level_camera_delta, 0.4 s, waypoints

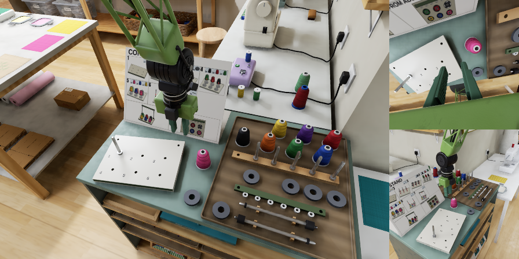R -76 534 492, -1 100 0, 94 1 -35, 30. Camera 683, -4 73 68, 100 6 0

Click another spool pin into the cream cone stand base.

R654500488500500499500
